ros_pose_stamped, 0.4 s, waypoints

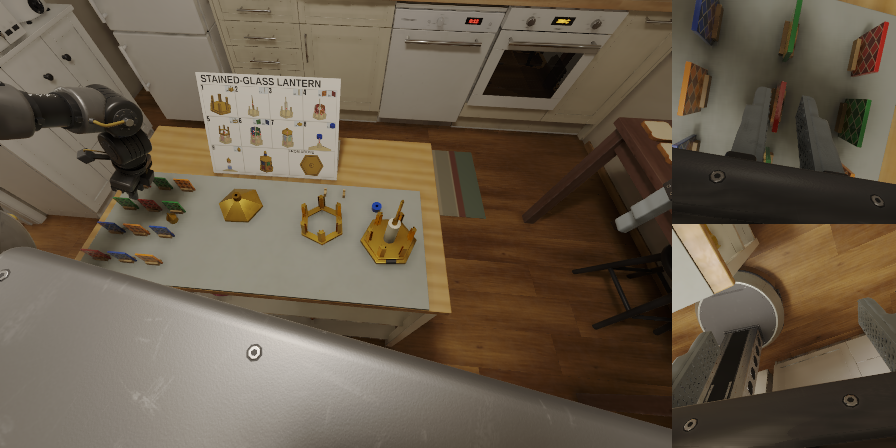R 404 -376 398, 0 0 -100, 0 -100 0, 110. L 427 682 103, -8 46 -88, 99 16 0, 22. Base. Head 15 59. Camera 116 19 715, 49 13 -86, 26 -97 0
right_pose: {position: {x: 0.4039, y: -0.3764, z: 0.3981}, orientation: {x: 1.000, y: 0.000, z: 0.000, w: 0.001}}
right_gripper: {position: 0.1100}
left_pose: {position: {x: 0.4269, y: 0.6825, z: 0.1033}, orientation: {x: -0.629, y: -0.739, z: -0.154, w: 0.184}}
left_gripper: {position: 0.0218}
base: {forward: 0.0000, left: 0.0000, turn_left: 0.000}
head: {pan: 0.260, tilt: 1.033}

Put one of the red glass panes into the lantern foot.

right_pose: {position: {x: 0.4036, y: -0.3772, z: 0.3983}, orientation: {x: 1.000, y: 0.000, z: 0.000, w: 0.000}}
left_pose: {position: {x: 0.4275, y: 0.6799, z: 0.0577}, orientation: {x: -0.626, y: -0.742, z: -0.154, w: 0.184}}
base: {forward: 0.0001, left: 0.0000, turn_left: -0.001}
head: {pan: 0.258, tilt: 1.033}
